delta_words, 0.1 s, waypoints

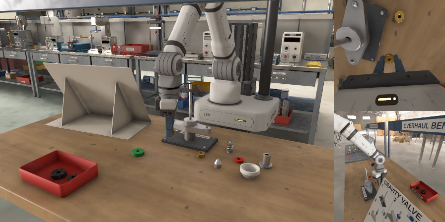R 6 349 841, 0 100 0, -13 0 -99, 27. Base. Camera 420, 0 31 95, 100 1 0

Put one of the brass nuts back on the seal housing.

R left 10 up 30 away 30 ccw 15 close 4 B500500500
